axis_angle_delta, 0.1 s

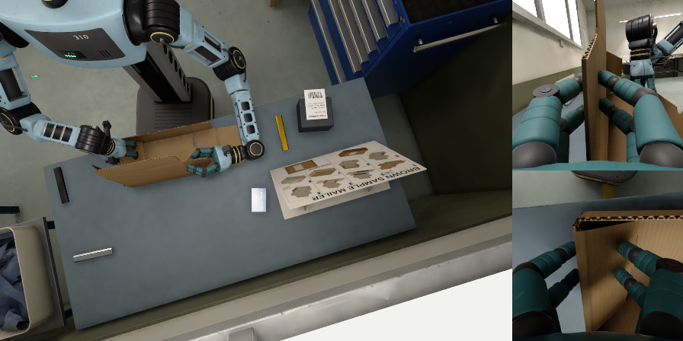R 367 9 65, -1 2 -100, -18 98 2, 40, tips 18 -28 130, 19 28 130, -19 29 130, -19 -26 130. L 429 267 172, 26 -92 28, -95 -30 -11, 0, tips 19 6 131, 19 -8 131, -19 -6 131, -19 7 130. Base. Camera 570 475 1110, -13 0 -99, 2 100 0

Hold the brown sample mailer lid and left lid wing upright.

right position: 0.1 -0.6 -0.3; rotation: -0.87 -0.49 -0.01 0.9; gripper: 2.4; thumb: 0.0 0.2 -0.1; index: 0.0 -0.6 -0.1; middle: 0.0 -0.6 -0.1; ring: 0.0 0.4 -0.1
left position: 0.1 0.0 -0.2; rotation: 0.83 -0.28 0.48 0.2; thumb: 0.0 -0.8 -0.3; index: 0.0 2.1 -1.2; middle: 0.0 1.7 -0.9; ring: 0.0 -1.9 -1.0
base: 0.0 0.0 0.0
